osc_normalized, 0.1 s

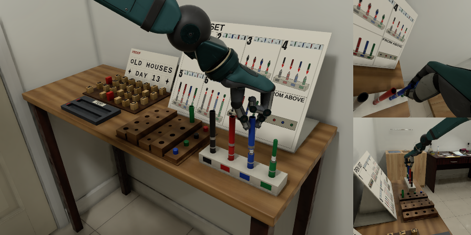R 693 -292 941, 3 -5 -100, 92 -40 5, 0, tips 15 36 124, 16 58 126, 7 45 63. Camera 322 -692 1257, 39 78 -48, 88 -48 -7

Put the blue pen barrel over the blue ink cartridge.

[0.000, 0.001, -0.006, 0.000, 0.000, 0.000, 0.99, 0.000, 0.000, 0.000, 0.000, 0.000, 0.000, 0.000, 0.000, 0.000]
